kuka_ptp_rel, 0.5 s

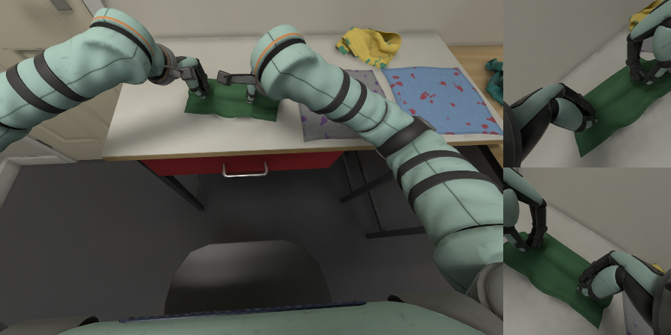R joints 71 32 -42 117 79 -130 132, 530 -25 901, 6 25 -97, 98 -17 2, 3, tips 13 32 104, 18 48 105, 4 48 105. L joints 74 57 -48 116 81 -86 92, 548 87 902, -4 -26 -96, -98 18 -1, 3, tips 13 -32 104, 17 -48 105, 3 -47 105. Torso joints 155. Base. Head -3 52. Camera 191 -4 1242, 41 -4 -91, -6 -100 1

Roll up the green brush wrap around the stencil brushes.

R: PTP_REL {A1 2.17, A2 0.39, A3 3.35, A4 -8.20, A5 -2.28, A6 6.35, A7 -9.55}
R: GRIP(34.7)
R: SET_thumb({thumb_x 0.1, thumb_y -11.7, thumb_z -0.2})
R: SET_index({index_x -0.3, index_y 10.5, index_z -1.1})
R: SET_middle({middle_x 0.2, middle_y 12.9, middle_z -0.2})
L: PTP_REL {A1 4.58, A2 -5.16, A3 -0.10, A4 -11.77, A5 1.96, A6 1.28, A7 -7.40}
L: GRIP(34.8)
L: SET_thumb({thumb_x -0.3, thumb_y 12.6, thumb_z -0.5})
L: SET_index({index_x -0.1, index_y -11.8, index_z -0.2})
L: SET_middle({middle_x 1.0, middle_y -14.8, middle_z 0.6})
